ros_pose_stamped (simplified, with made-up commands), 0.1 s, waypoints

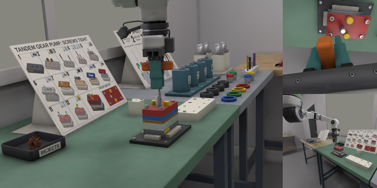R 658 -187 996, 0 0 -100, -13 -99 0, 21. Base. Camera 612 724 1169, 10 -97 -21, -99 -8 -6
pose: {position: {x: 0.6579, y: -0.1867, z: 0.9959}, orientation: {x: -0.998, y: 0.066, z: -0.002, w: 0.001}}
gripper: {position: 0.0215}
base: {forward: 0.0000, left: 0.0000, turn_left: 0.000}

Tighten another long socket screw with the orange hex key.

pose: {position: {x: 0.6560, y: -0.1886, z: 0.9945}, orientation: {x: -0.948, y: 0.318, z: -0.002, w: 0.001}}
gripper: {position: 0.0000}
base: {forward: -0.0003, left: 0.0002, turn_left: 0.000}
